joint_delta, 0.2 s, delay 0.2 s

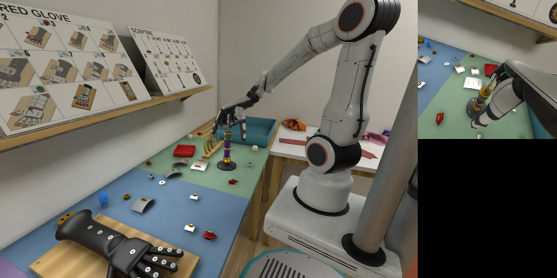R joints 34 -6 128 35 57 -80, 489 -97 951, -3 31 -95, 100 9 0, 95, tips 22 -12 176, 22 146 177, 8 62 105, -14 57 93, -30 55 84. Torso joints 430. Base. Camera 39 668 1281, 55 -75 -37, -81 -59 0

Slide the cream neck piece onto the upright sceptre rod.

R552500489470422642473t500520501i500479501m500500500r500500500l500500501 B500500500
